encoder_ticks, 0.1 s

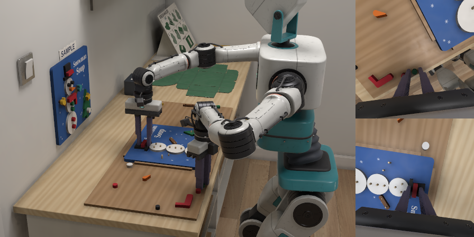R joints 84 -2 -91 52 86 -86 -33, 549 20 842, 0 0 -100, 100 -5 0, 27. L joints 78 68 -95 138 75 -83 46, 296 246 824, 0 0 -100, -42 -91 0, 26. Torso joints 330. Base. Camera 132 1714 1701, 15 -90 -40, -98 -17 1
3005,2026,1016,2640,3023,1069,1670,27,2936,2821,970,3617,2903,1105,2572,26,330,0,0,2048

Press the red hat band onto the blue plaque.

3008,2028,1018,2644,3023,1066,1672,13,2937,2821,971,3617,2904,1105,2572,26,330,0,0,2048
